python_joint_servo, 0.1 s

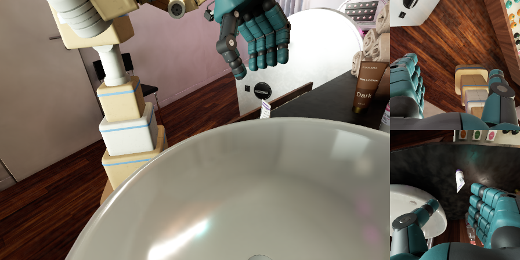R joints 19 62 95 -134 101 152, 507 -591 995, 19 -28 -94, 83 56 0, 72, tips 0 -53 181, 43 45 184, 14 45 184, -14 45 184, -43 45 184. L joints 55 16 64 18 -116 100, 655 242 980, 0 0 -100, 0 -100 0, 156, tips 0 97 180, 43 -93 183, 14 -93 183, -14 -93 183, -43 -93 183. Torso joints 555. Camera 338 -1090 1125, 2 86 -50, 99 -8 -11
right.servo_j([0.327, 1.078, 1.665, -2.340, 1.762, 2.657])
right.gripper.move(0.072)
right.move_thumb(0.000, -0.053, 0.181)
right.move_index(0.043, 0.045, 0.184)
right.move_middle(0.014, 0.045, 0.184)
right.move_ring(-0.014, 0.045, 0.184)
right.move_little(-0.043, 0.045, 0.184)
left.servo_j([0.953, 0.279, 1.120, 0.321, -2.030, 1.740])
left.gripper.move(0.156)
left.move_thumb(0.000, 0.097, 0.180)
left.move_index(0.043, -0.093, 0.183)
left.move_middle(0.014, -0.093, 0.183)
left.move_ring(-0.014, -0.093, 0.183)
left.move_little(-0.043, -0.093, 0.183)
torso.move(0.555)

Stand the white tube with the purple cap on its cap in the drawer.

right.servo_j([0.362, 0.915, 1.656, -2.572, 1.818, 2.746])
right.gripper.move(0.054)
right.move_thumb(0.000, -0.037, 0.179)
right.move_index(0.043, 0.038, 0.183)
right.move_middle(0.014, 0.038, 0.183)
right.move_ring(-0.014, 0.038, 0.183)
right.move_little(-0.043, 0.038, 0.183)
left.servo_j([0.951, 0.278, 1.125, 0.322, -2.034, 1.742])
